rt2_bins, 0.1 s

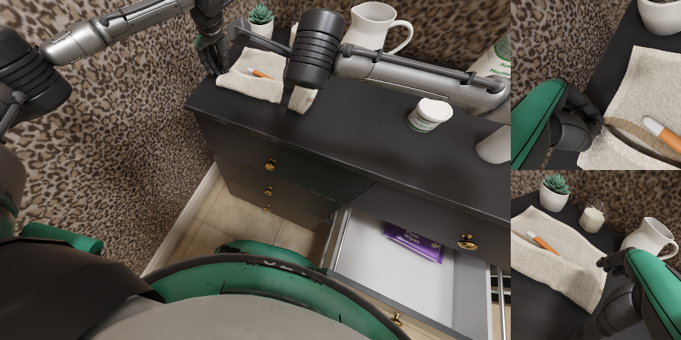R 496 34 940, 18 13 -97, 97 -17 16, 96, tips 15 -12 123, 21 106 124, 4 107 125, -13 107 122, -28 104 102. L 620 241 869, -10 -24 -97, -71 -67 24, 0, tips 14 -50 120, 18 -55 125, 4 -52 124, -12 -50 122, -28 -52 109. Base. Head 14 55. Camera 131 17 1251, 43 14 -89, 24 -97 -4

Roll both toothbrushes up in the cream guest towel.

0 128 128 128 128 128 128 0 128 128 128 128 128 128 128 128 128 128 128 128 128 128 128 127 128 130 128 126 124 254 128 128 128 128 128 128 128 128 128 128 128 128 128 128 128 128 128 128 128 128
